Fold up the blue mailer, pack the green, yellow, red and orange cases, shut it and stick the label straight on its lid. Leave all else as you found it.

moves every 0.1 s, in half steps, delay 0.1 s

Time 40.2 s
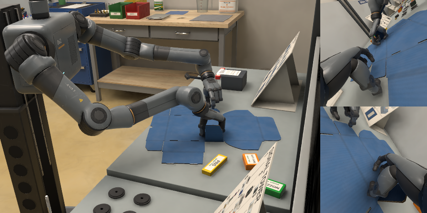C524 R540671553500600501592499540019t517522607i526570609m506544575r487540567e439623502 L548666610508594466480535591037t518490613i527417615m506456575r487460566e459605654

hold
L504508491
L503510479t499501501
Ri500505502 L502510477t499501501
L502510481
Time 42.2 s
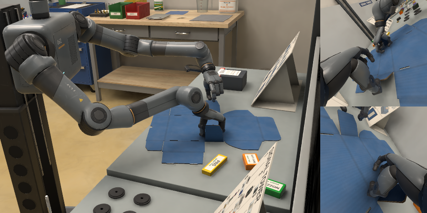C524 R540670553500600501592500540019t517522608i526571609m506544575r487540567e439623502 L547653602508594467480534592036t518488613i527417615m506456575r487460566e458604659

Rt502497503 L506496512
R499528497 L508514533t501500500
R498528499 L510536545t499501501
L509554537t498503501
L506558519t498503501
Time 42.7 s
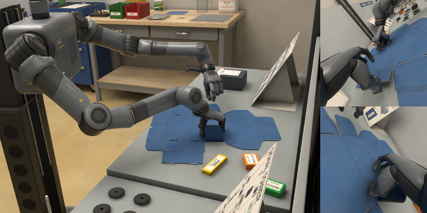C524 R540670553500600501592500540019t517522608i526571609m506544575r487540567e438623502 L548657608508594466480535591035t519487613i527417615m506456575r487460566e458604660

L504546500
L503530486
L503516470
L503506457
L502492463
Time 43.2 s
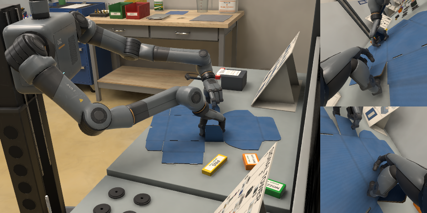C524 R540670553500600501592500540019t517522608i526571609m506544575r487540567e439623502 L548665605508593465480535591037t517490613i527417615m506456575r487460566e459606655

L501480476
L502472479
Rt501497502 L501468471499504502500e505486509
L499472462499510502500
R498528499 L498476454500512500500
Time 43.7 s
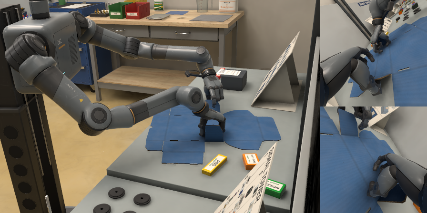C524 R540671553500600501592500540019t517522608i526571609m506544575r487540567e439623502 L547658597507594465482535592038t517491613i527417615m506456575r487460566e458606656

L496486449500514500500
Ri501506503 L495498446500514500500
L495510446500512500500t500499501
L496518449499512502500
R497528496 L498526454499512502500
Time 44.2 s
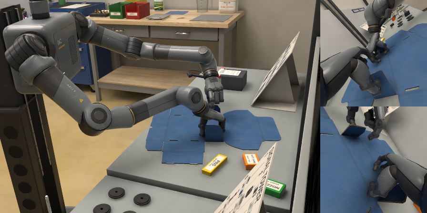C524 R540671553500600501592499540020t517521607i526571609m506544575r487540567e439623502 L544656583503594465493535593038t517491614i527417615m506456575r487460566e462605650

L499532462500510500500t500498500
L500536473
L502532483
Ri501506503 L503526490
L503520495
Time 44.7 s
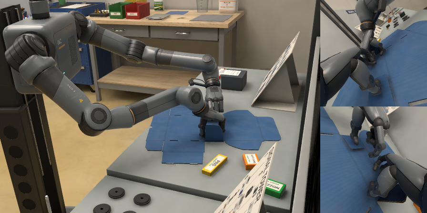C524 R540671553500600501592499540019t517522607i526571609m506544575r487540567e438623502 L543663575501594465499535594037t517490614i527417615m506456575r487460566e465606640

Lt500499500
L503512499
L504494506499502502500
L505474518
L510460534t501501501
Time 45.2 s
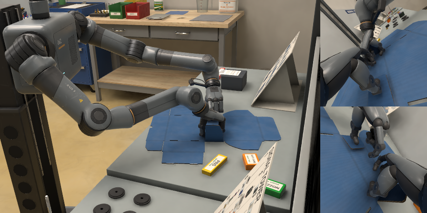C524 R540671553500600501592499540019t517522607i526571609m506544575r487540567e438623502 L543661576500594465499535594036t517489613i527417615m506456575r487460566e465605640

R498528499 L510460547e494482539
L510468554t500501500e498480537
L510474554
R498528499 L510458545
L507446532
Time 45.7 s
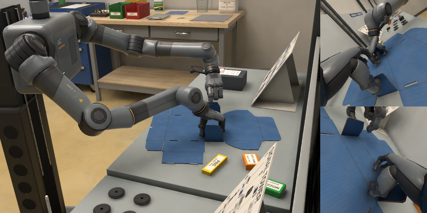C524 R540671553500600501592499540019t517522607i526571609m506544575r487540567e438623502 L544651588501594465499535594037t517490614i527417615m506456575r487460566e464602649

L506462516
hold
hold
hold
hold
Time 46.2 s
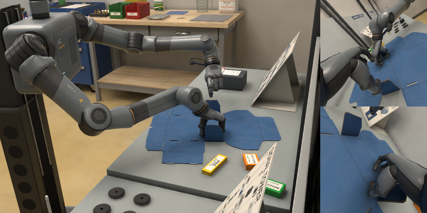C524 R540671553500600501592499540019t517522607i526571609m506544575r487540567e438623502 L545644591500594465499535594037t517490614i527417615m506456575r487460566e464599653

R504504500500500500500
hold
Rt501498501
hold
Rt500501500i500502501 L500500500
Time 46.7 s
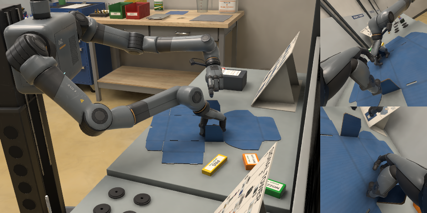C524 R540670554500600502592499540023t518519609i526574611m506544575r487540567e439623502 L545644592500594465499535594037t517490614i527417615m506456575r487460566e464599653

R502500501500500500500
Rt500501499i500501500 L502502501500498500500
Rt499501499i500500499
Rt499501499i500499499
Ri500498499
Rt500499499i500499499 L496500498500498500500
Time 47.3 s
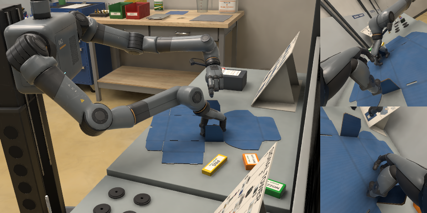C524 R541670554500600502592499540022t518521608i526574610m506544575r487540567e439623502 L545644592500594465498535594037t517490614i527417615m506456575r487460566e463599654

Rt500498500 L483504494500488500500
L466508488500476500500
Rt500499500 L447514481500466500500
R496500500 L434516477500458500500
R492504498499500502500 L426518473500454500500
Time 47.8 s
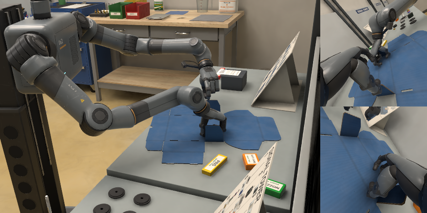C524 R541670554500600502592499540023t517519608i526573609m506544575r487540567e439623502 L539646589506594466483534592037t517490614i527417615m506456575r487460566e454604664

R487506498498498504500 L427518471500454500500
R482492505499486502500 L431516469498458499500
R478480509499474502500 L436512467496462498500e430560506
R472476516500464500500 L435512469498460499500e410604470
R466480519500458500500 L433516472500454500500e396620443
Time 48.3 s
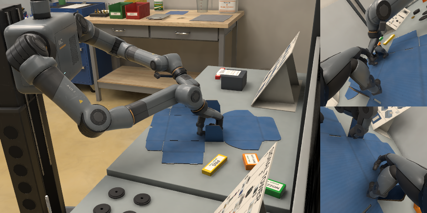C524 R537668555499600501587501549023t517519607i526573609m506544575r487540567e438623499 L521650582519594471448535578037t517490614i527417615m506456575r487460566e435610677

R463484522500456500500 L433516474500450500500
R460490523500456500500 L433516474501450498500
R460496523502454501500 L433518474503452499500
R459502520501454503500 L433520474502452501500
R464508520500466500500 L433522472502456501500
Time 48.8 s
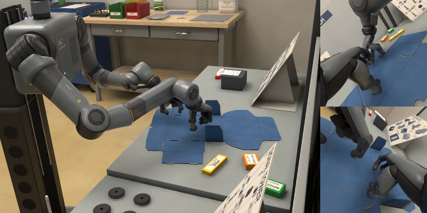C524 R526665560499600500560500580023t517519607i526573609m506544575r487540567e438621494 L502654575530594481420535548037t517490614i527417615m506456575r487460566e406637658

R472518517500482500500 L433524472502464501500
R481522511 L439526475502478501500
R491520505 L448530479
R496522503 L464532487
R499528502 L481532493
